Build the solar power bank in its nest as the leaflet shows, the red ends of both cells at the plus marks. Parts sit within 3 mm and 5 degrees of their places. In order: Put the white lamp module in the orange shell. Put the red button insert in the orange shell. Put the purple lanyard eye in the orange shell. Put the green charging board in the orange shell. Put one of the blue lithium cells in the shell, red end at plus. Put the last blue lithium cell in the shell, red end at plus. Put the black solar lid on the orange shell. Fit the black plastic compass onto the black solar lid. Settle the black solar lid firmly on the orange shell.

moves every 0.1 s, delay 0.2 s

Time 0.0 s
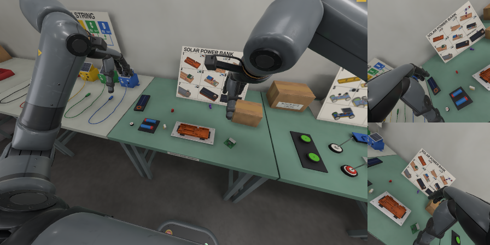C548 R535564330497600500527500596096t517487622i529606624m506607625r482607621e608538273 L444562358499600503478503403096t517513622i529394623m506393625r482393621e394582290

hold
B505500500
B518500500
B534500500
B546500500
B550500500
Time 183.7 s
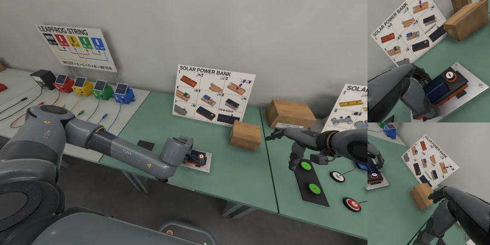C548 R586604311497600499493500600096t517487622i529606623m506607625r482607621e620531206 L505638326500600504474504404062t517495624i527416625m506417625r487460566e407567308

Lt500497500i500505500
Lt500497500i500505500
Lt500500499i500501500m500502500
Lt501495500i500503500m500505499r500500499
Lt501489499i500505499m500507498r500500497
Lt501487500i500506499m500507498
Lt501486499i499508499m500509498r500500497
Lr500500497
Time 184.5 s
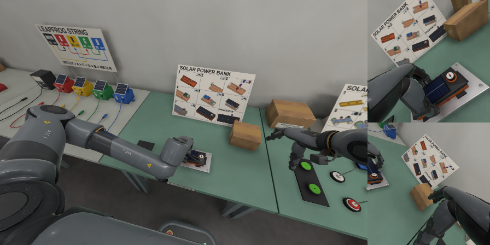C548 R586604311497600499493500600096t517487622i529606623m506607625r482607621e620531206 L505638326500600504474504404054t517491624i527420625m506420625r487460565e407567308

hold
Lr500500497
hold
Lr500499497
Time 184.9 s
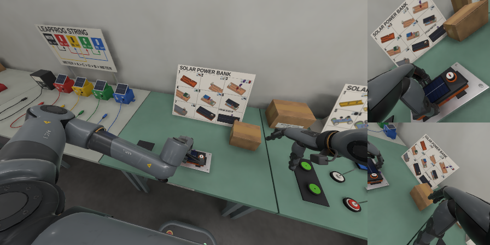C548 R586604311497600499493500600096t517487622i529606623m506607625r482607621e620531206 L505638326500600504474503404053t517491624i526421625m506421624r487460561e407567308

hold
hold
Lt500487499r500499498
L500499499
L500498499
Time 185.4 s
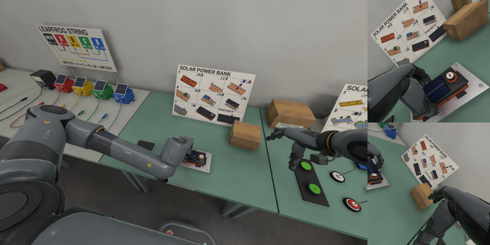C548 R586604311497600499493500600096t517487622i529606623m506607625r482607621e620531206 L505638326500600504474503404053t517491624i526421625m506421624r487459558e407567308

hold
L500498500
hold
L500498499
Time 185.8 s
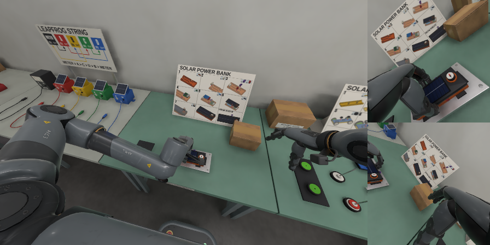C548 R586604311497600499493500600096t517487622i529606623m506607625r482607621e620531206 L505638326500600504474504404053t516491624i526421625m506421624r486458556e407567308

hold
hold
hold
hold
hold
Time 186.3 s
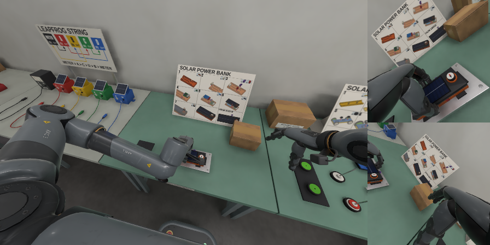C548 R586604311497600499493500600096t517487622i529606623m506607625r482607621e620531206 L505638326500600504474504404053t516491624i526421625m506421624r486458556e407567308

L500499500
L500500500
Le501497502
L500501500
hold
L500501500
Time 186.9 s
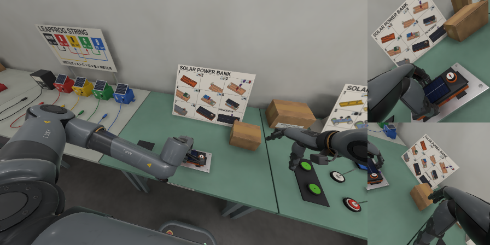C548 R586604311497600499493500600096t517487622i529606623m506607625r482607621e620531206 L505638326500600504474504404053t516491624i526421625m506421624r486458556e407567309

hold
L500501500
hold
L499502500
hold
Lt502486499m500507499r500499500
L500500500
